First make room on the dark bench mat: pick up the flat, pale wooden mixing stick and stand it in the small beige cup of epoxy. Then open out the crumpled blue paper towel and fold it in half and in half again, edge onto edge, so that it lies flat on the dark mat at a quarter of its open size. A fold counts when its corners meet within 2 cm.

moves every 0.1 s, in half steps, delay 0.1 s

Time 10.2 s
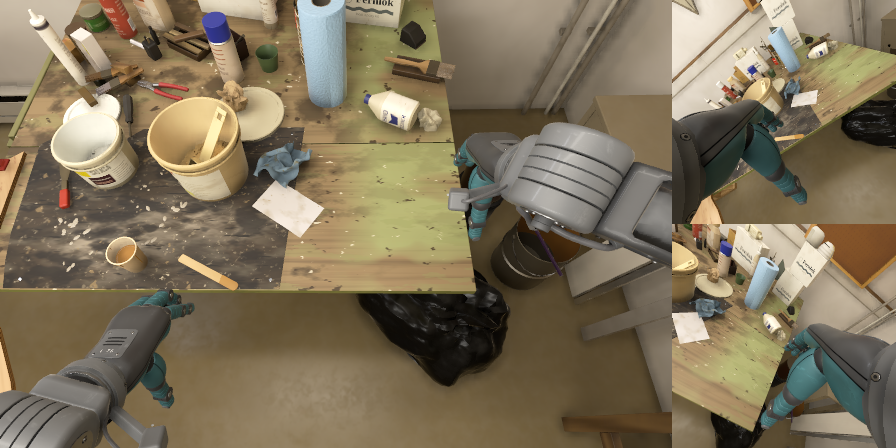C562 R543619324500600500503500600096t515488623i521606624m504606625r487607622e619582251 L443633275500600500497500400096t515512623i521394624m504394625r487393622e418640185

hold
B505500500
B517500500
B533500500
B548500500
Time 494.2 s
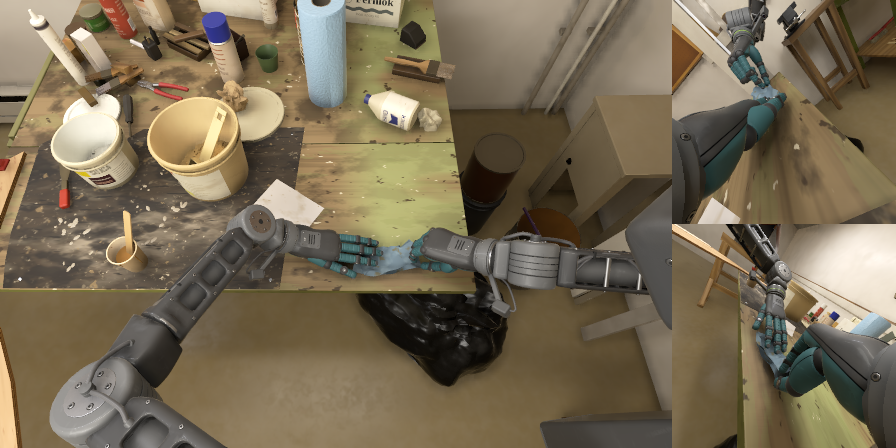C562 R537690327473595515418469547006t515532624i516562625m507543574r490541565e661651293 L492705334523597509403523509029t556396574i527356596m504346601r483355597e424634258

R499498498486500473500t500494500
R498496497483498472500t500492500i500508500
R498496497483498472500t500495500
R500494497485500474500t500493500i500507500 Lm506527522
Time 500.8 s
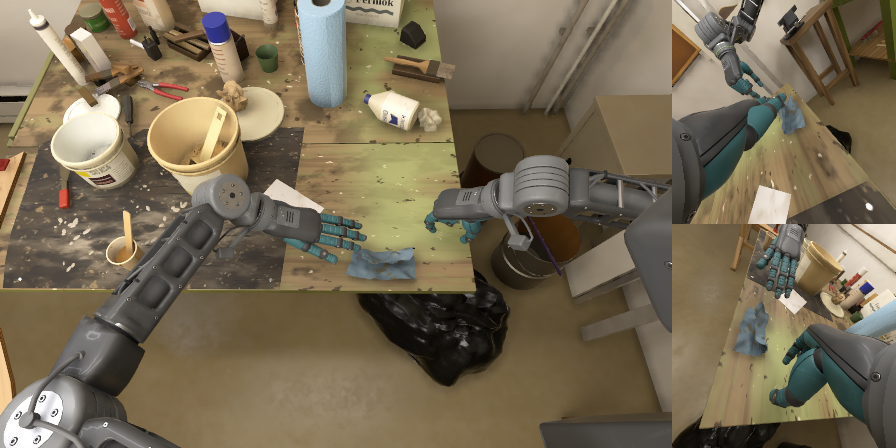C562 R550677336507600497410508543029t515516624i515577625m507543574r490540566e656635306 L481680332512599508401512508029t556396574i527356596m505347602r483355597e418623253

hold
hold
R495500496500508500500 L495500486500492500500
R491496495499516498500 L489498470500484500500
R481494489498526497500 L482498451500474500500
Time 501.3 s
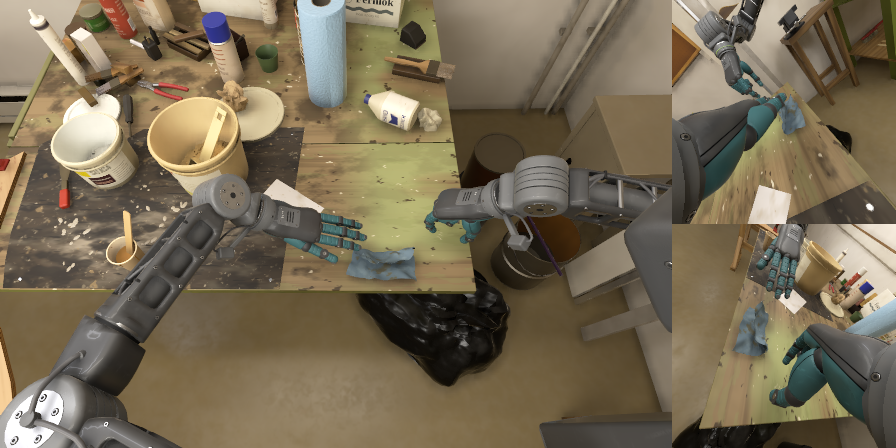C562 R550677337507600497411508545029t515516624i515577625m507543574r490540566e655635306 L481681332512599508401512506029t556396574i527356596m505347602r483355597e418622252

R477494487496532495500 L478498436500468500500
R476492486496536495500 L477496429502464499500
R476492486496538495500e464496518 L477498429502462499500
R476492486496538495500 L488504433500462500500
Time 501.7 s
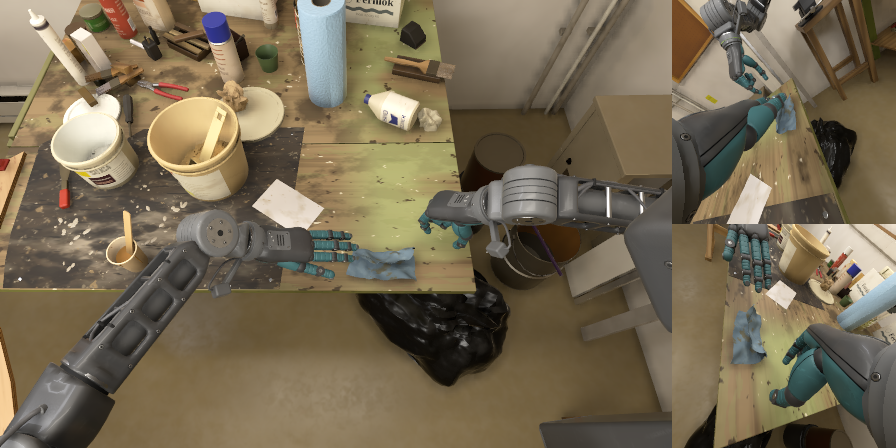C562 R546675334508599493422511562029t515516624i515577625m507543574r490540566e650636309 L477680321510599511402511486029t556396574i527356596m505347602r483355597e413617236

R477494487496536495500 L500512439499464498500
R477498487498536497500 L514520443499464498500
R475502487498538497500 L522526447500464500500
R473506485498538497500 L529530449500464500500
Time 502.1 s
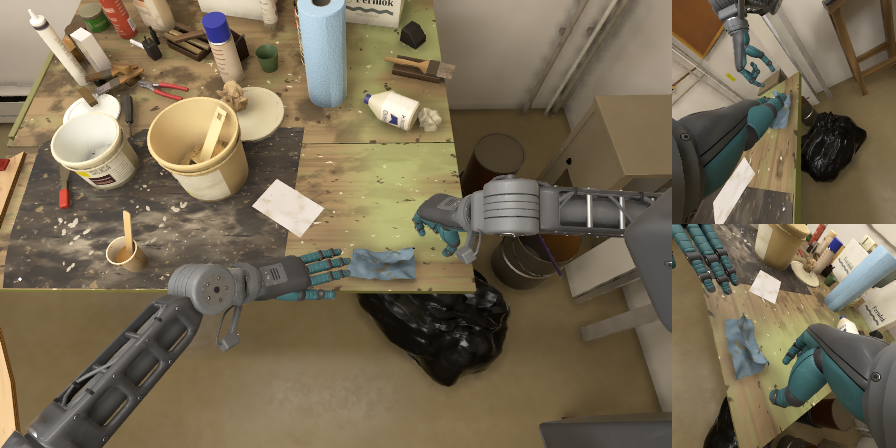C562 R541674331508599488441514579029t515516624i515577625m507543574r490540566e642636312 L477682308507599513409512461029t556396574i527356596m505347602r483355597e412609220

R472508487496538498500 L530530454500464500500
R473508488497536500500 L530532467502470499500
R476508488499534498500 L532534483502476499500
R483504491499528498500 L534536501502484499500
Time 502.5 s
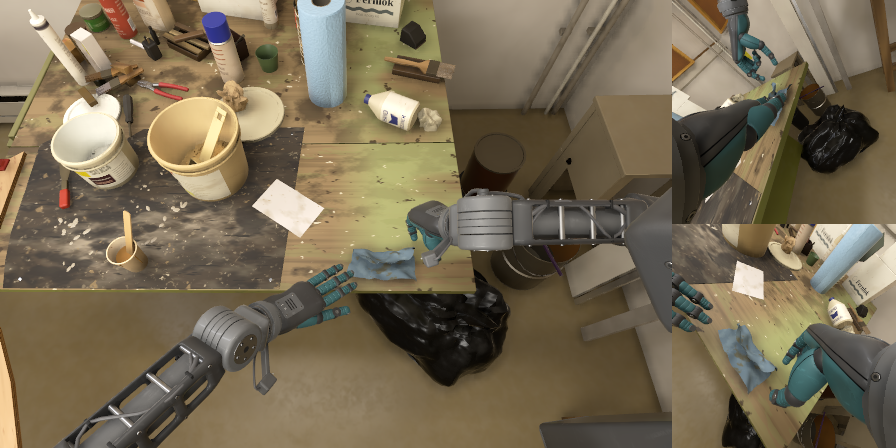C562 R535675328506599484464517592029t515516624i515577625m507543574r490540566e632638314 L482688299504599514421511440029t556396574i527356596m505347602r483355597e413605213

R488502494499518498500 L535536516500488500500
L534528527
R497502500500502500500 L533520530500496500500
L532512531
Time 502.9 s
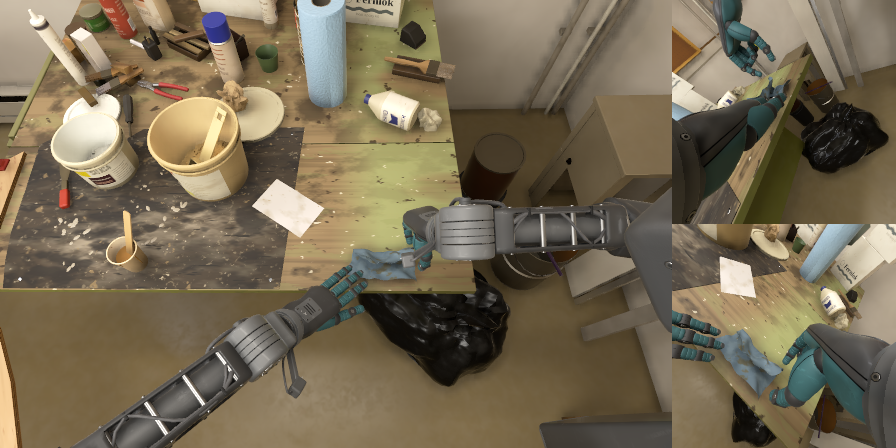C562 R532676327504598483477518596029t515516624i515577625m507543574r490540566e627640314 L489695301503599514427512433029t556396574i527356596m505347602r483355597e412611221

L532510531
L525512526
L519520518
L508528507
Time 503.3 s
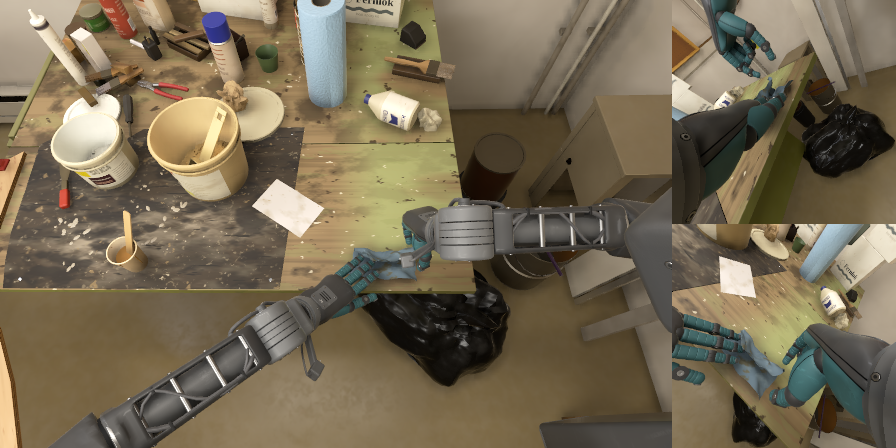C562 R532676327504598483477518596029t515516624i515577625m507543574r490540566e626640314 L495697307503599514427512433029t556396574i527356596m505347602r483355597e413618229

L499534498e503508513
L491536492
L487536490
L489534489
